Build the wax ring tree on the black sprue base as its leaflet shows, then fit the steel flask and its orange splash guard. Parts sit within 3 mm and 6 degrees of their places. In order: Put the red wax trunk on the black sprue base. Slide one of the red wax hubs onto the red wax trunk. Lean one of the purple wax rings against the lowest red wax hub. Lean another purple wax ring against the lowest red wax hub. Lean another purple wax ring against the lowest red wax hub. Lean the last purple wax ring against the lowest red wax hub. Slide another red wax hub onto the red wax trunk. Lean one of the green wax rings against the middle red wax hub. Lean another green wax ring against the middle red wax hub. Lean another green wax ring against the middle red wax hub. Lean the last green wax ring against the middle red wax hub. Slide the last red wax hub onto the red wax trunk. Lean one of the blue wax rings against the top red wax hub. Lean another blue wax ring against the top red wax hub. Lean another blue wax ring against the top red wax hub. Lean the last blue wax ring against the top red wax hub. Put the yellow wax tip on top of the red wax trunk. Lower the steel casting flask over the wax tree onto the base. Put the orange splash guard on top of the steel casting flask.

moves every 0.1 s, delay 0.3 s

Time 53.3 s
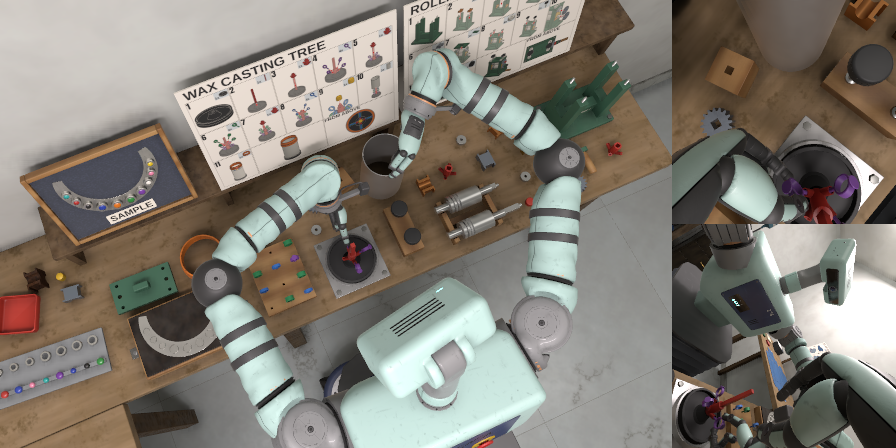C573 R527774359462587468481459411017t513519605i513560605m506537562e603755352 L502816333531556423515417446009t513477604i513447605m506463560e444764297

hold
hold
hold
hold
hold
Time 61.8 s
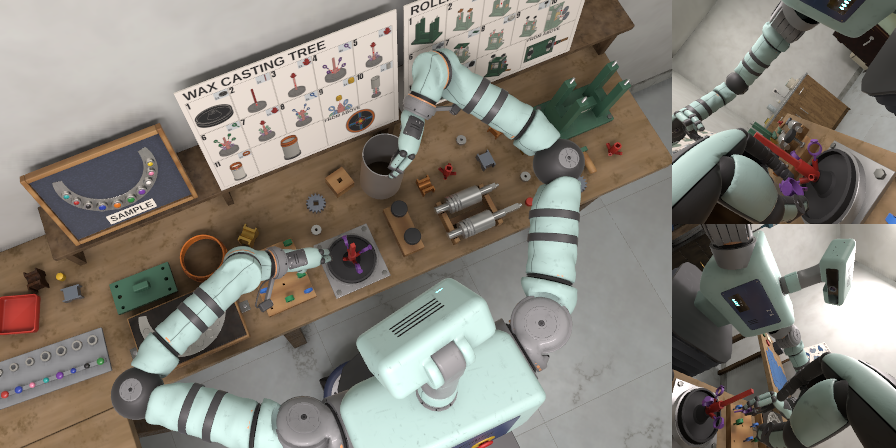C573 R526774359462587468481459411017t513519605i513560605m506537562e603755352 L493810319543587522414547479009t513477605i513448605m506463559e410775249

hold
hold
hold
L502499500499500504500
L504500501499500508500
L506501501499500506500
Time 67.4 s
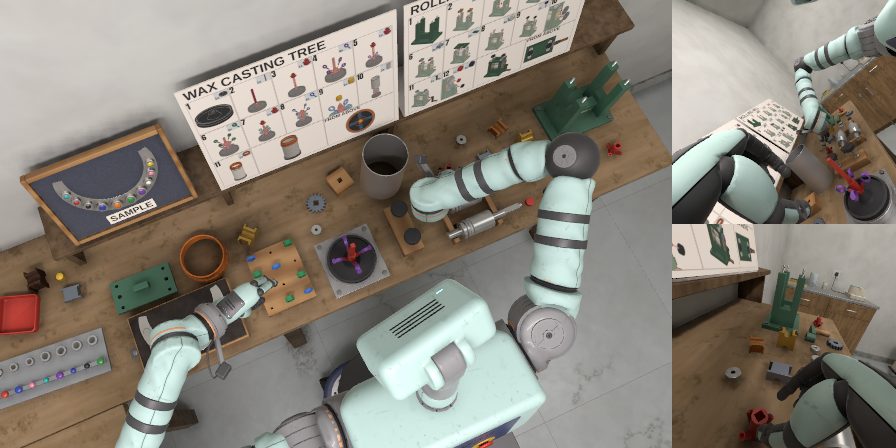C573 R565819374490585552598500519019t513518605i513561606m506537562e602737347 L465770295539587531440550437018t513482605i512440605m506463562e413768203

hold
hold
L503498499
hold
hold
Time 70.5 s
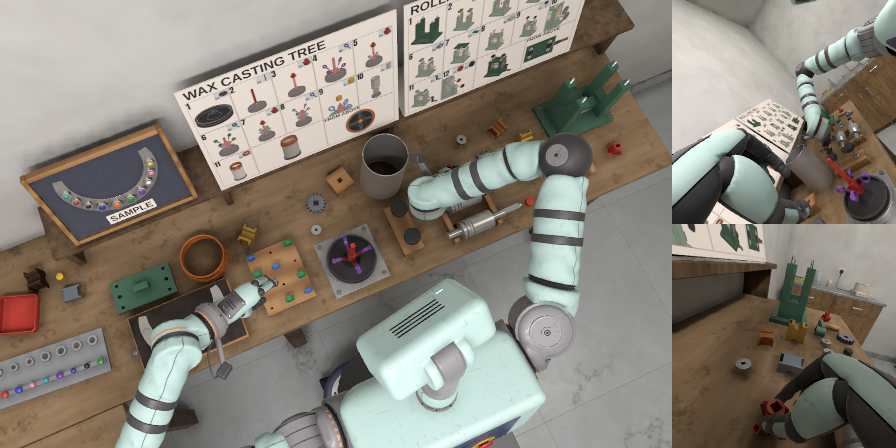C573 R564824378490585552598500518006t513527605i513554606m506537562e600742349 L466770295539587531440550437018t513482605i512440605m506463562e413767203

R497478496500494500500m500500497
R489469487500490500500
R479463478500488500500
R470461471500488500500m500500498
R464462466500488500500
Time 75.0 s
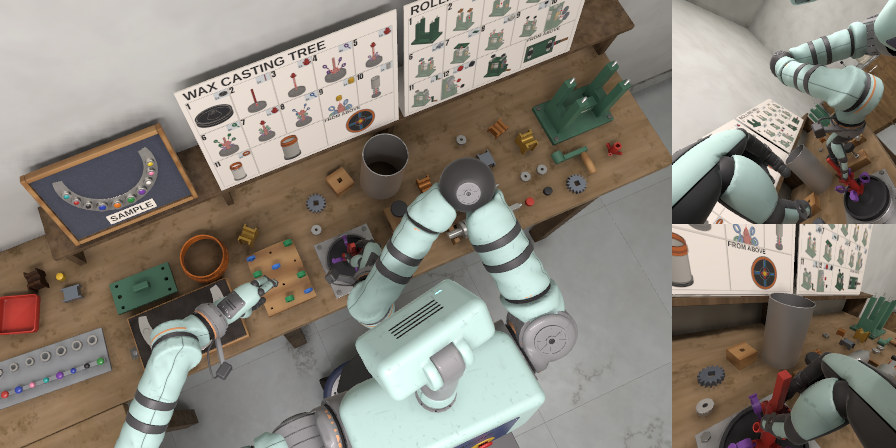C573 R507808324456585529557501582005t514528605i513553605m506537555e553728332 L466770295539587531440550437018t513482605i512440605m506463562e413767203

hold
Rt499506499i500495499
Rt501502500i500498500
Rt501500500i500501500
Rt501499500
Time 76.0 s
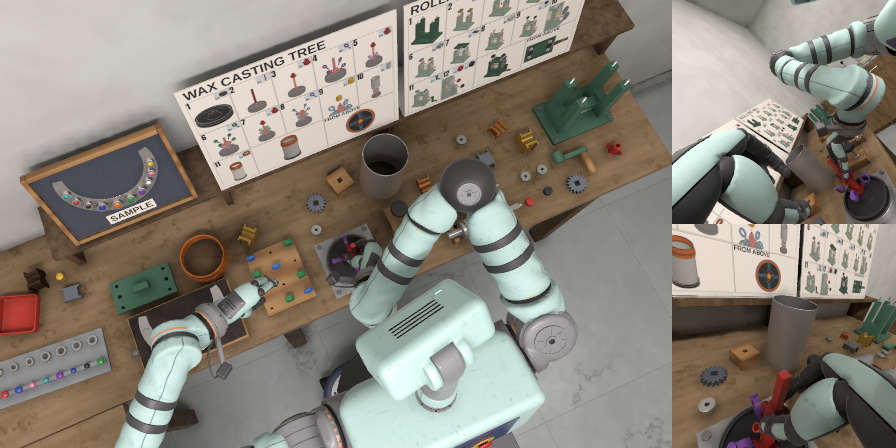C573 R507807324455584530556501583009t514525605i513556606m506537555e553728332 L466770295539587531440550437018t513482605i512440605m506463562e413767203

Rt499498499m500500505
hold
hold
R502498499 L502500500500501500500
R506490497500502499500 L504507504499502501500
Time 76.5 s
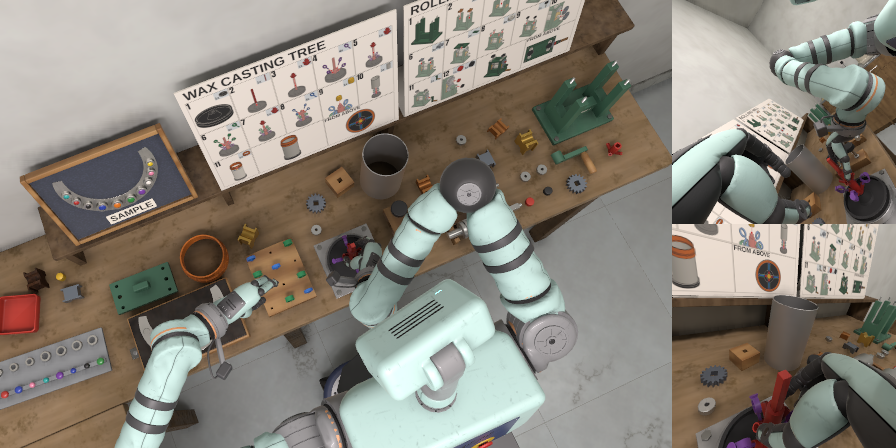C573 R507807324455584530556501583018t513519604i513560606m506537561e553728332 L466770295539587531440550437018t513482605i512440605m506463562e413767203

R509483494500505498500 L506516508498504503500
R508486493499512496500 L508523512497506505500e496485516
R505491494498521494500 L509528515497507505500e496483524
R503494494497524493500m499500501 L508530516497507506500e494493529
R504494493496522493500 L508531516497507506500e489518535
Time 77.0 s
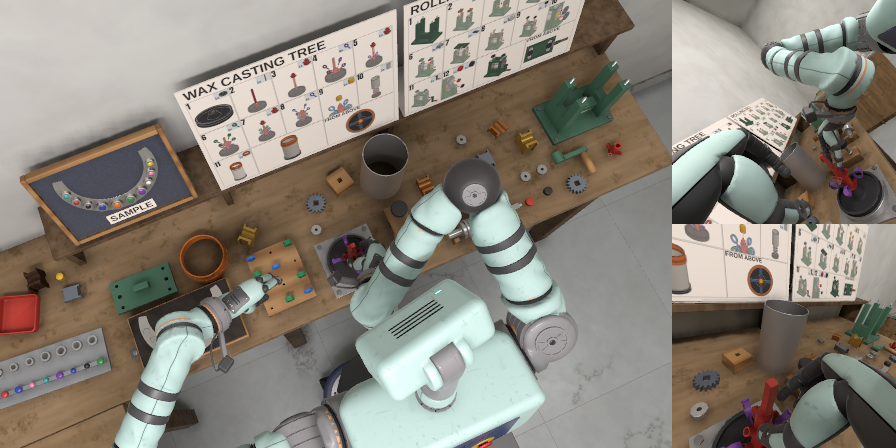C573 R510803322461586533564499577018t513519604i513560606m506537562e553725330 L468777298538589526435546440018t513482605i512440605m506463562e412763207

R505494493496521494500 L510531517497508507500e490535541
R506494492496523494500 L512534518497509508500
R508493491495528493500 L514539519497510509500
R508492491493531493500 L514540517497510509500
R508492493491531494500e499513509 L512536513497509508500
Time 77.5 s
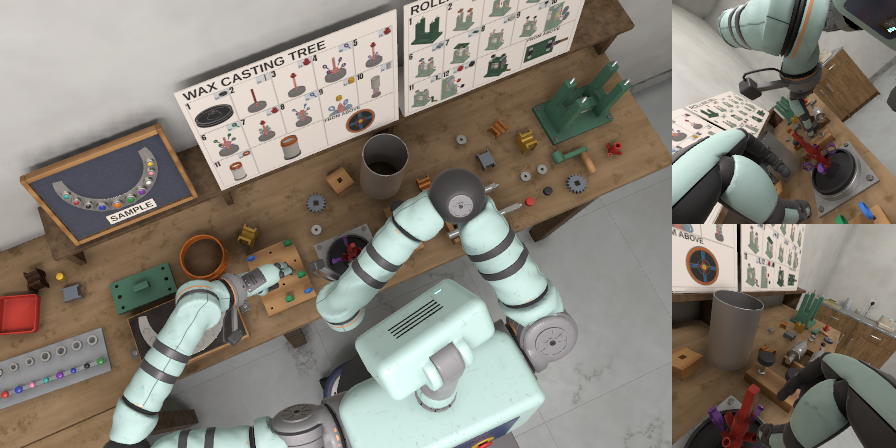C573 R512800318489592538590493542018t513519604i513560606m505537562e547726326 L472796308530594515421534448018t513482605i512440605m506463562e408772226

R507492495491531495500 L509529508498507507500
R506491499491532496500 L507521504499504505500
R506490504490532496500 L505513501500503503500
R505489509489531498500e515506515 L503505500
R505487515490531499500
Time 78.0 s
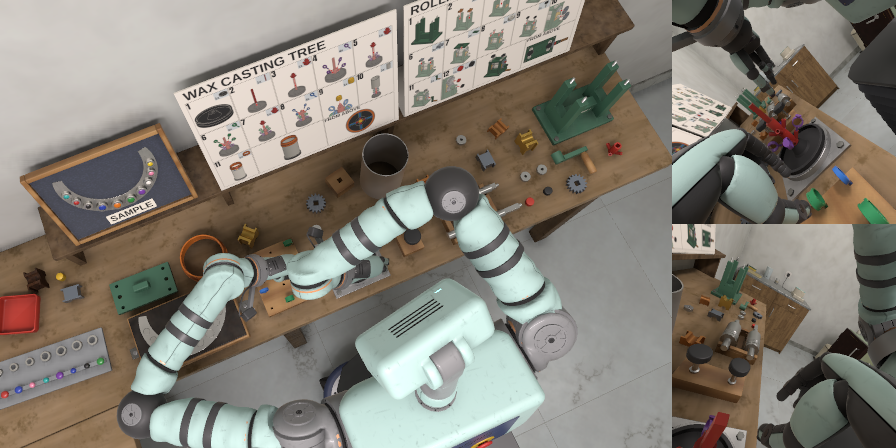C573 R516796315518596520598485486018t513519604i513560606m505537562e548732330 L476815314520598506411520459018t513482605i512440605m506463562e409784242

R505486521490532500500
R506486527490532502500 L501499499
R507486532490531503500
R508485535490531503500
R509484537491531504500
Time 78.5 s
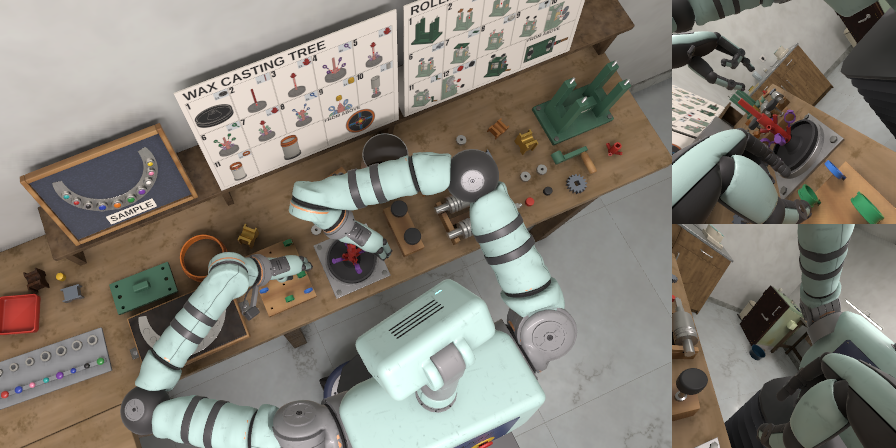C573 R519789324522597487573475436018t513519604i513560606m505537562e560737341 L477816314519598506410520461018t513482605i512440605m506463562e410785243

R510484539492531506500
R512484538493531507500
R513484536493532508500
R513485533494532509500
R513487527495531509500
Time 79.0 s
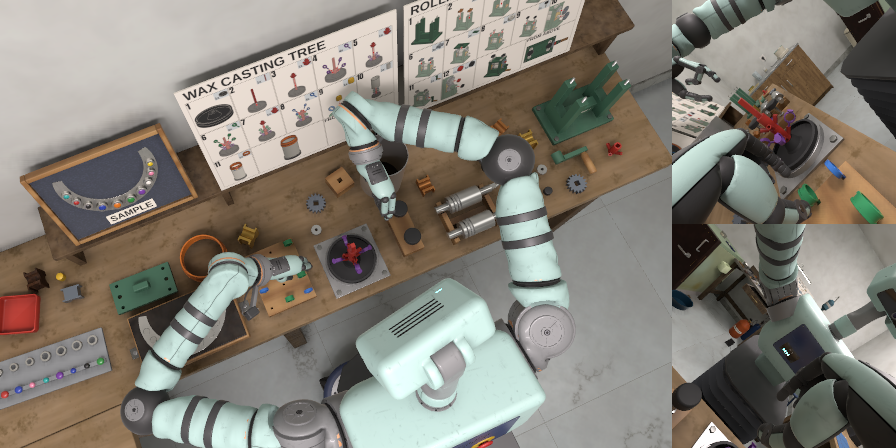C573 R522781344497593464528466410018t513519604i513560606m505537562e579743349 L477816314519598506410520461018t513482605i512440605m506463562e410785242

R511488520496529509500
R508490513497523507500
R505494505499511504500
R501497500500503501500
hold
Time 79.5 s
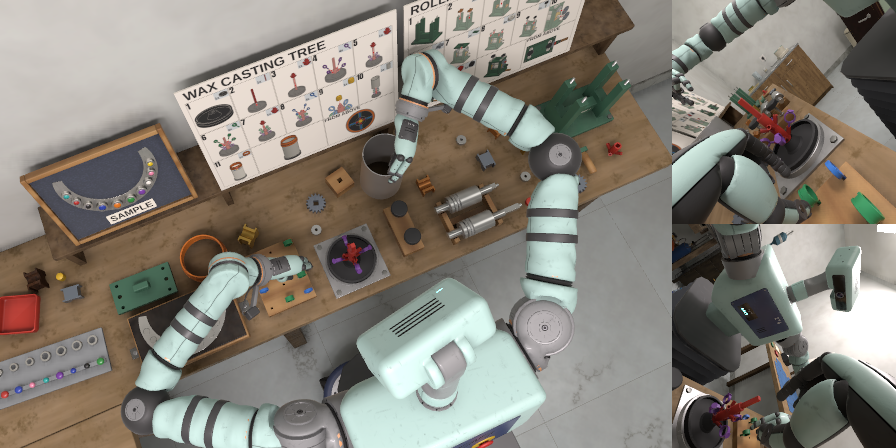C573 R526774359463587467483459410018t513519604i513560606m505537562e601747351 L477816314519598506410520461018t513482605i512440605m506463562e410785242

hold
hold
hold
R502499497
hold
hold
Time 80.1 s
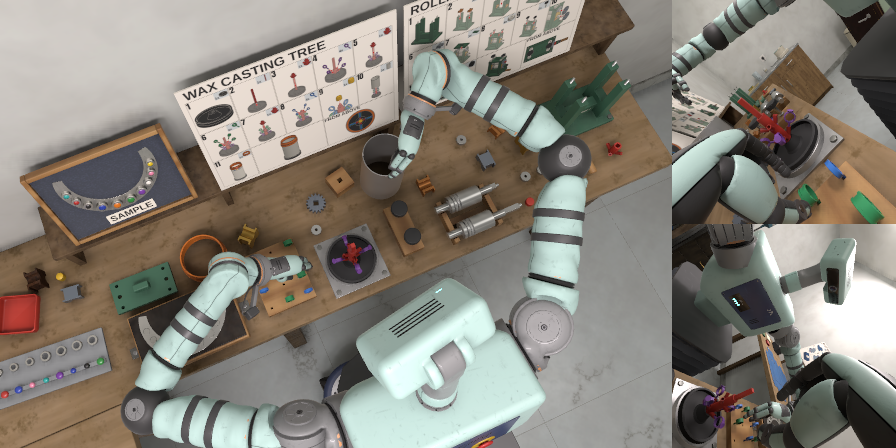C573 R526774359462587468481458411018t513519604i513560606m505537562e602748351 L477816314519598506410520461018t513482605i512440605m506463562e410785242

hold
L500503500501499500500
L500507500502498500500
L501509500
L503510500
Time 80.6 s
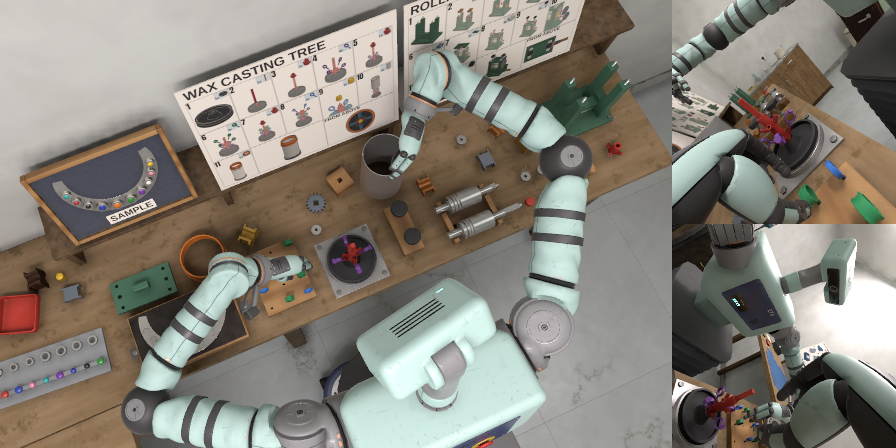C573 R527774359462587468481458411018t513519604i513560606m505537562e603748351 L477817314519598507410520460018t513482605i512440605m506463562e410786242

L503509500
L502506500501500500500
hold
hold
hold
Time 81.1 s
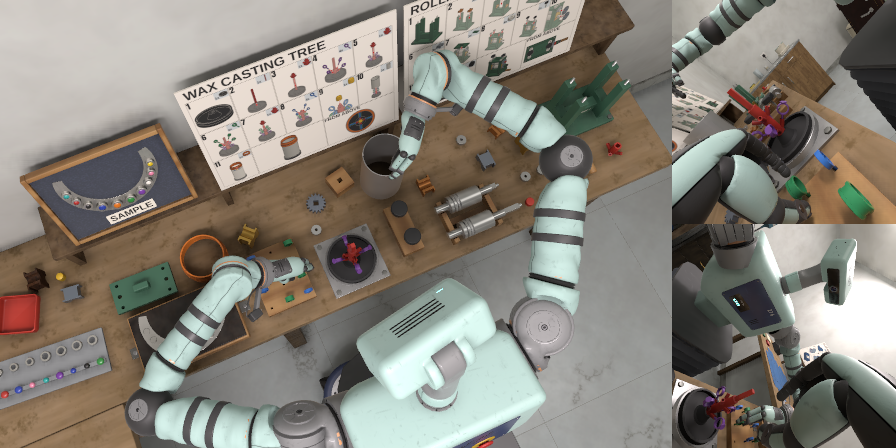C573 R527774359462587468481458411018t513519604i513560606m505537562e603748351 L477823315519598509411521460018t513482605i512440605m506463562e410789241

hold
hold
L500499500
hold
L500499499
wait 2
L502498499
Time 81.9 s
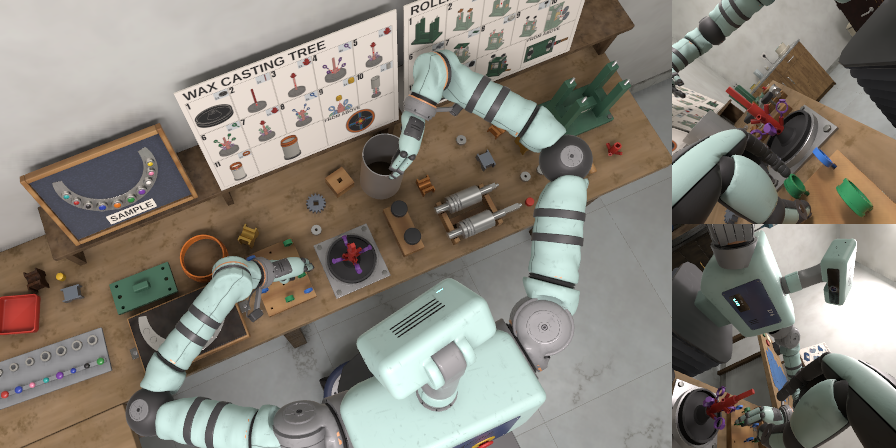C573 R527774359462587468481458411018t513519604i513560606m505537562e603748351 L477823315519598509411521460018t513482605i512440605m506463562e411789241

L502498498
hold
L501499499
L501499499499500500500
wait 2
Lt500496500i500503500
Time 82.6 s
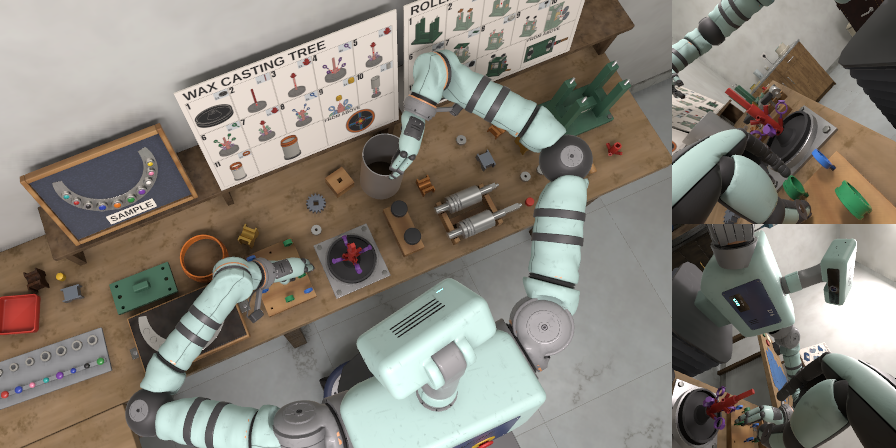C573 R527774359462587468481459411018t513519604i513560606m505537562e603748351 L478823314519598508411520460018t513482605i512440605m506463562e410789241

Lt500494500i500505500
Li500505500
Lt500495500i501505500
Lt500496500i501505500
Li500501500
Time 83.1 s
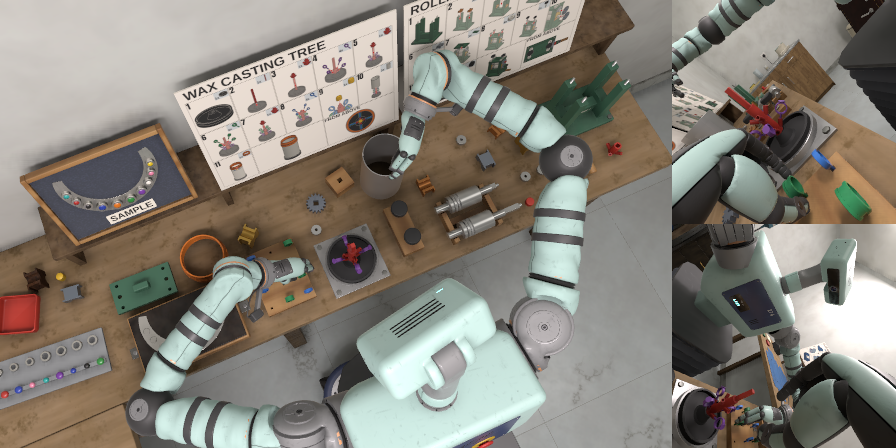C573 R527774359462587468481459411018t513519604i513560606m505537562e603748351 L478823314519598508411520460011t513477605i512444605m506463562e411789242

Lt500498499i500503499m500500499
Lt500498499m500500498
L501497499t500496499i500505499
L501488499m500500498
L503478499500499502500
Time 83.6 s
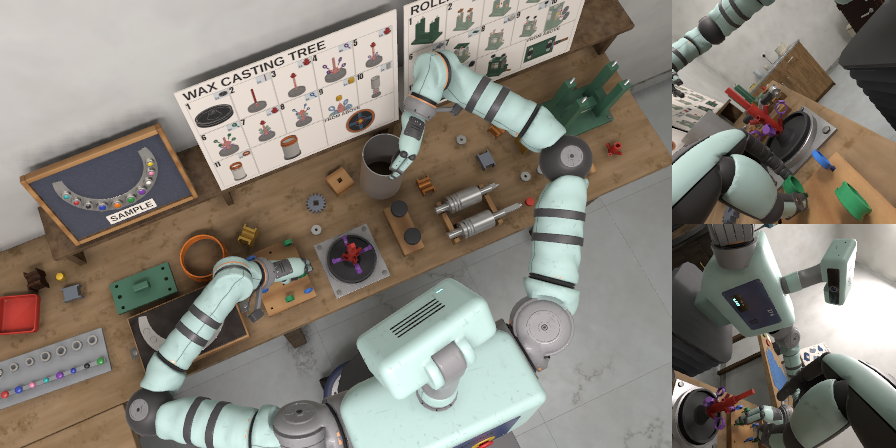C573 R527774359462587468481458411018t513519604i513560606m505537562e603748351 L478823314519598508411520460008t513476605i513446605m506463561e411789242

L514469496498499508500
L527462494496499513500
L540461495496498514500
L550464497496497514500
L556472503495497516500
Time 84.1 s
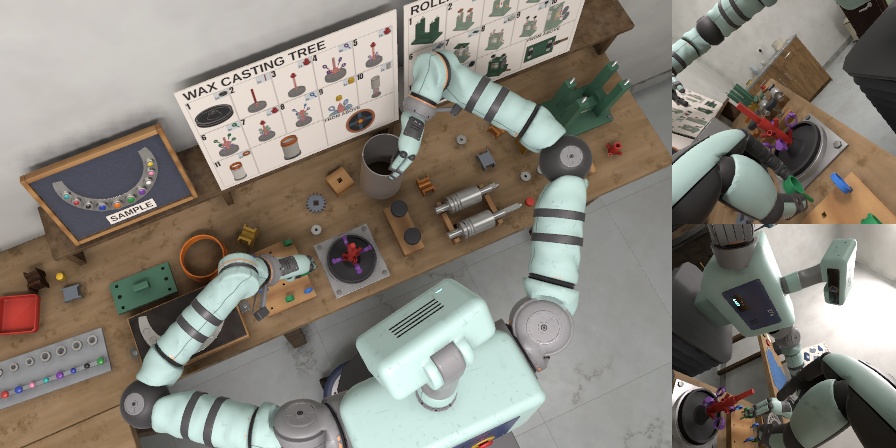C573 R527774359462587468481459411018t513519604i513560606m505537562e603748351 L483810313508600505410509458008t513475605i513446606m506463560e410779250

L558480511495497517500
L554490522495497518500
L546499530494497519500
L532506531493497520500
L518509527494497520500
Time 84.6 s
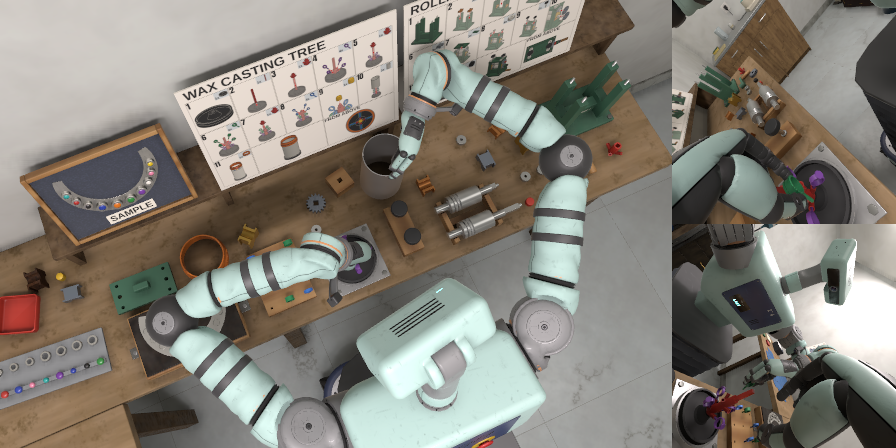C573 R527774359462587468481458411018t513519604i513560606m505537562e603748351 L511798318476597495414476454008t513475605i513446606m506463560e432757287

L504511515496497514500
L494511502498498508500
L492506497
L497501498500500500500
L500499499
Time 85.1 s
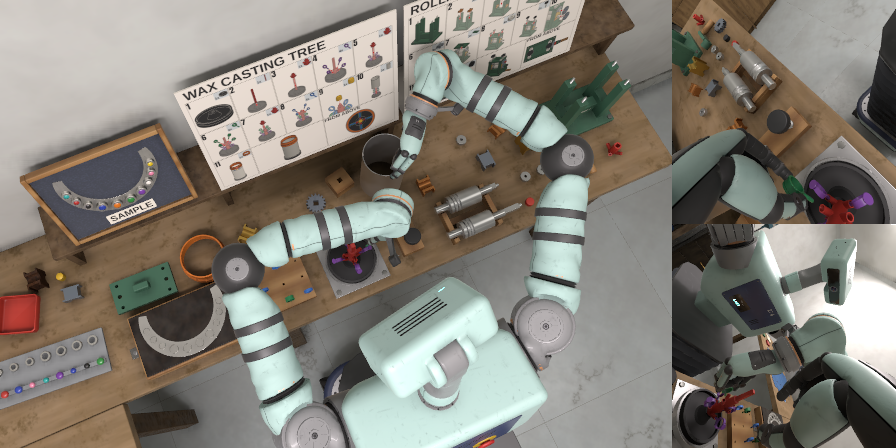C573 R527774359461586468481458411018t513519604i513560606m505537562e603747351 L518804329448584483429446454008t513475605i513446606m506463560e455749300

hold
hold
L498500499499500497500
L496501499498499495500
L495501499499499496500
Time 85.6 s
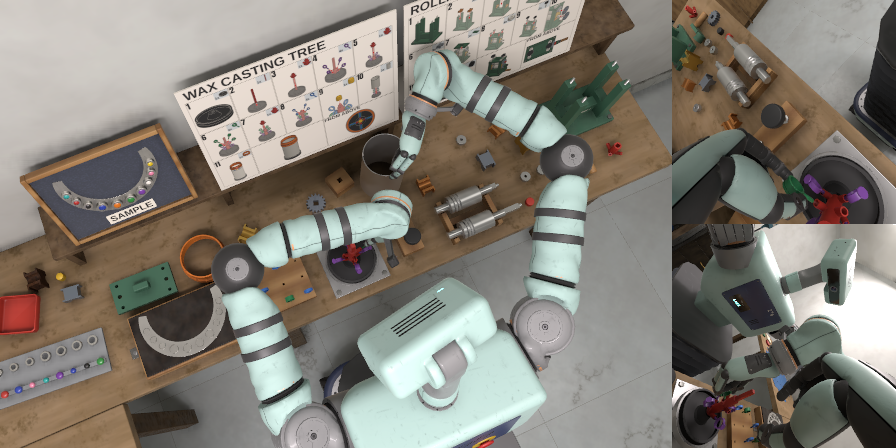C573 R527774359461586468481458411018t513519604i513560606m505537562e603747351 L518804329448584483429447454008t513475605i513446606m506463560e455749300

L495502498
L496504497499499502500
L496505497497499504500
L497504498497499505500
L498502499498499505500
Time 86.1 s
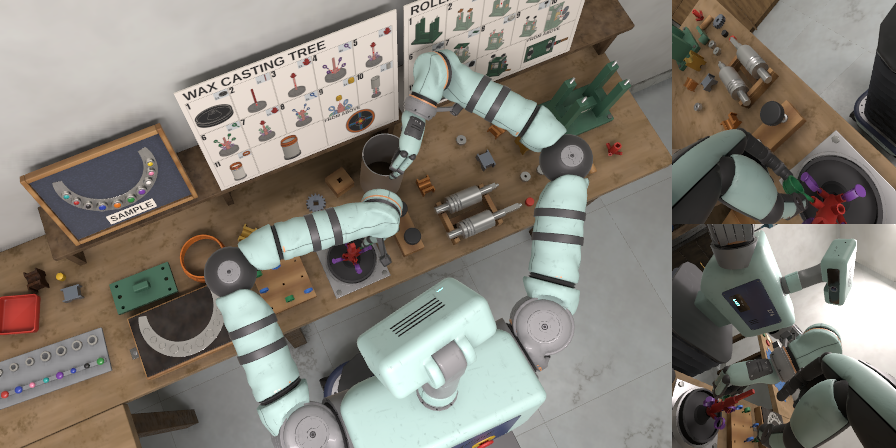C573 R527774359462586468481458411018t513519604i513560606m505537562e603747351 L515806328451585480428448454008t513475605i513446606m506463560e452752300

L500500499499499503500
L500499499
hold
hold
hold
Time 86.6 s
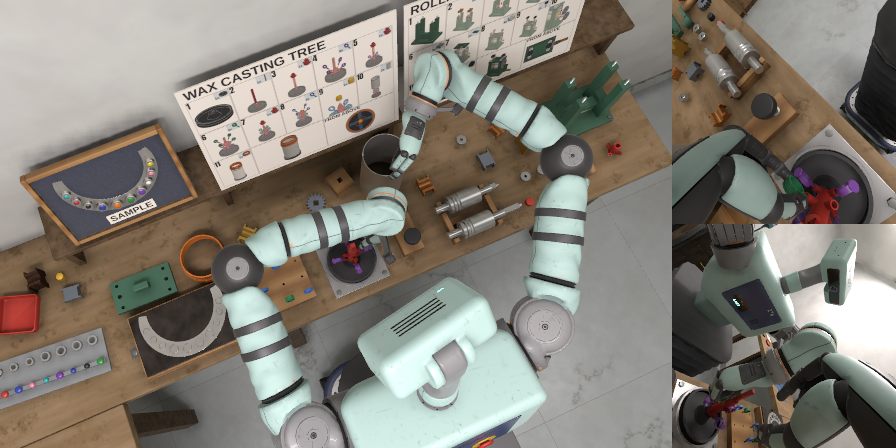C573 R527774359461586468481458411018t513519604i513560606m505537562e603747351 L515808328446581476432442455008t513475605i513446606m506463560e455750301

hold
L499499498
hold
L499499498
hold
hold
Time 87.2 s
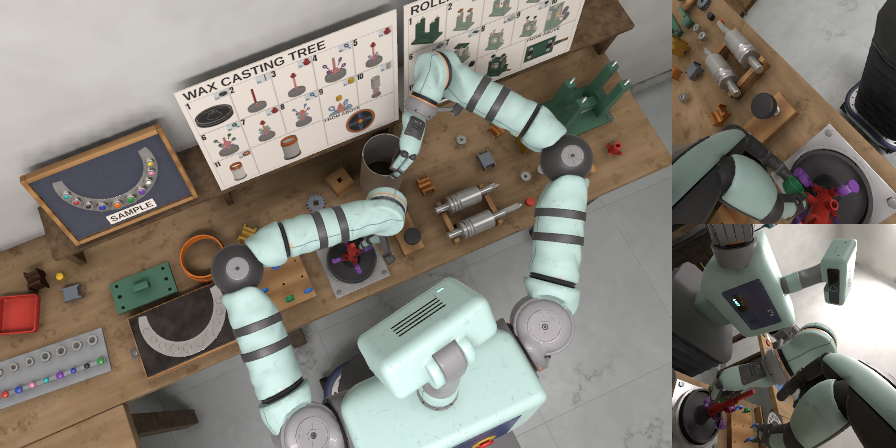C573 R527774359461586468481458411018t513519604i513560606m505537562e603747351 L515808328446581477432442455008t513475605i513446606m506463560e455751300

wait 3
Lt500497499i500503499
Lt500499500i500501500
Lt500501500i500499500
Lt500501500i500499500
Lt500502500i500498500
Lt500503500i500497500
Lt500505500i500495500
Lm500500502
hold
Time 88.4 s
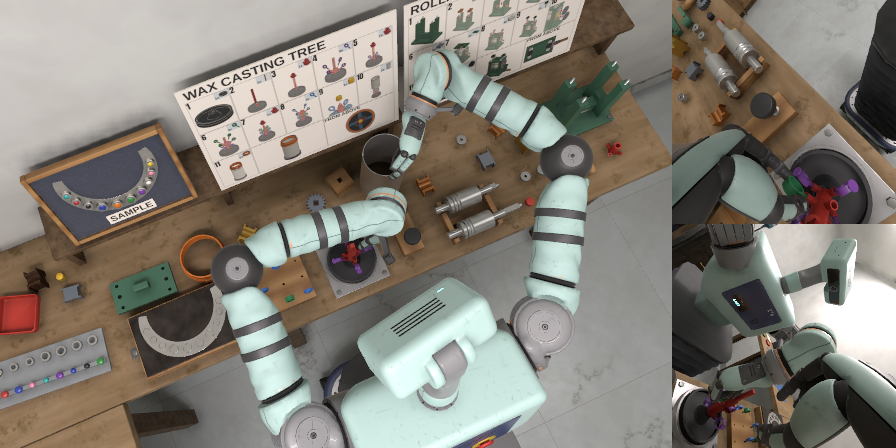C573 R527774359461586468481458411018t513519604i513560606m505537562e603748351 L514808328446581477432442455012t513478605i513444606m506463559e454751300

hold
Lm499500501
hold
L500497499
L505488502500501499500m500500501
L506480507501501497500
L488482517502502493500
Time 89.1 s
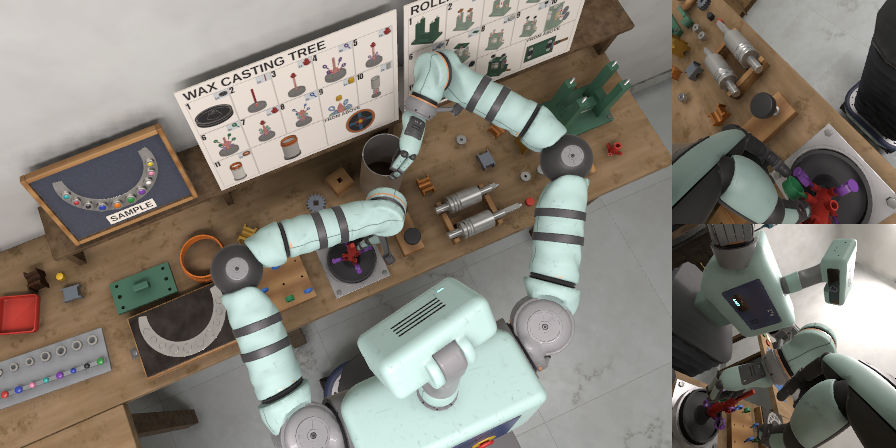C573 R527774359461586468481458411018t513519604i513560606m505537562e603748351 L514808328446581477432442455018t512482605i513440606m505463562e455750300

L464489525503503490500e465521488
L446499525503503489500
L437508520503502490500
L437514508503503490500
L442517496502503490500
